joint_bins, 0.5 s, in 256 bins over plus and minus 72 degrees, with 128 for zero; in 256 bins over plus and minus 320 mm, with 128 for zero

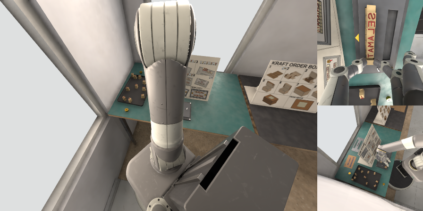R joints 25 12 -19 124 -12 61 172, 344 -260 53, -9 8 -99, -57 81 12, 15, tips 0 -20 175, 30 103 173, 0 18 178, -30 95 176. Torso joints 619. Base. Head -42 54. Camera -7 108 678, 43 -40 -81, -68 -74 0

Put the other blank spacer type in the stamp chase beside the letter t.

128 129 128 129 128 126 130 1 128 128 128 128 128 128 128 128 128 128 128 128 128 128 128 128 128 128
